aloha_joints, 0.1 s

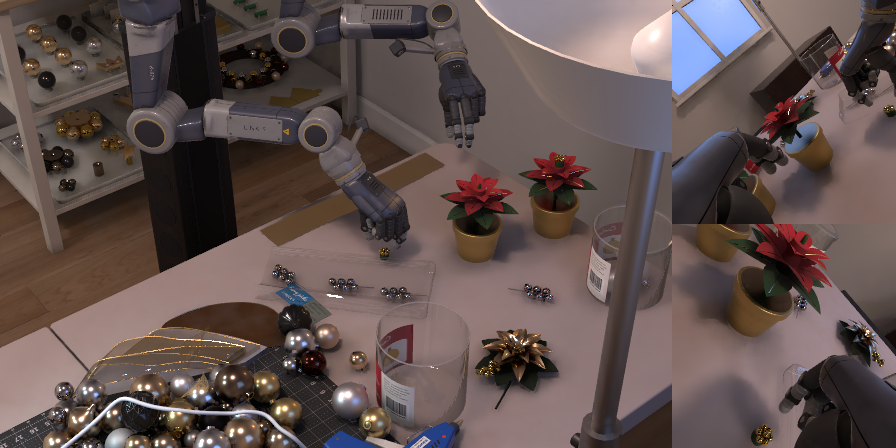R joints 0 2 -25 88 -11 -54 20, 454 -56 45, 1 0 -100, 99 16 1, 24, tips 15 20 124, 15 73 125, 6 43 74, -10 40 66, -21 39 60. L joints 13 -4 15 97 58 -74 -76, 436 203 124, 28 -25 -93, -69 61 -38, 88, tips 15 5 124, 24 -98 126, 6 -98 126, -10 -40 66, -22 -39 59. Torso joints 655. Base. Camera 1375 -1289 1234, -51 61 -60, 78 62 -3
[0.220, -0.062, 0.267, 1.687, 1.005, -1.296, -1.331, 0.92, 0.015, 0.005, 0.124, 0.024, -0.098, 0.126, 0.006, -0.098, 0.126, -0.010, -0.040, 0.066, -0.022, -0.039, 0.059, -0.002, 0.031, -0.444, 1.535, -0.199, -0.939, 0.351, 0.25, 0.015, 0.020, 0.124, 0.015, 0.073, 0.125, 0.006, 0.043, 0.074, -0.010, 0.040, 0.066, -0.021, 0.039, 0.060, 0.655, 0.000, 0.000, 0.000]

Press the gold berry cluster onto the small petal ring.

[0.220, -0.062, 0.267, 1.687, 1.005, -1.296, -1.331, 0.92, 0.015, 0.006, 0.124, 0.024, -0.098, 0.126, 0.006, -0.099, 0.126, -0.010, -0.040, 0.066, -0.022, -0.039, 0.059, -0.004, 0.027, -0.443, 1.476, -0.213, -0.876, 0.370, 0.25, 0.015, 0.019, 0.124, 0.015, 0.074, 0.125, 0.006, 0.043, 0.075, -0.010, 0.040, 0.067, -0.021, 0.039, 0.060, 0.655, 0.000, 0.000, 0.000]
